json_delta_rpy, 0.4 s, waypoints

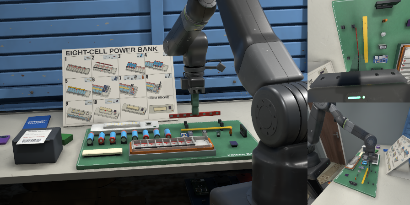R 657 -40 77, 2 -1 -100, -97 22 -2, 1. Camera -613 470 476, 93 -27 -26, -29 -96 -4

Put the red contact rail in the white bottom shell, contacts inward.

{"arm": {"position": {"x": -103.3, "y": 119.6, "z": 1.1}, "rotation": {"roll": -1.3, "pitch": 1.1, "yaw": -0.1}, "grip": 0.00}}
